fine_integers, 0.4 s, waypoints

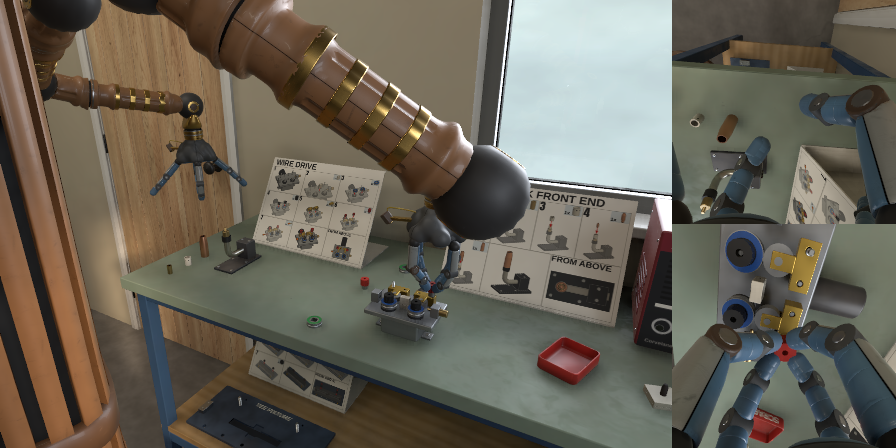R 638 -197 118, -1 0 -100, 99 -16 -1, 16, tips 0 -16 178, 18 -1 178, 0 19 178, -17 -2 178. L 451 655 168, 0 0 -100, 32 95 0, 50, tips 0 35 179, 146 0 157, 0 -35 179, -146 0 158. Base. Camera -91 -793 606, 57 74 -35, 79 -61 -1
63779,-19685,11843,-23879,-20306,124,1594,0,-1643,17817,1804,-133,17849,23,1910,17780,-1715,-227,17818,45081,65486,16837,5013,31004,-67,5041,0,3488,17924,14618,0,15746,2,-3513,17862,-14559,1,15770,0,0,0

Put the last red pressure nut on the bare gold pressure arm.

64078,-19639,11869,-30201,-8604,21,105,0,196,16697,-980,30,16060,-64,-685,16128,1051,6,15952,45116,65482,16792,5016,31007,-69,5011,0,3489,17864,14545,0,15740,36,-3562,17925,-14552,1,15777,22,-11,0
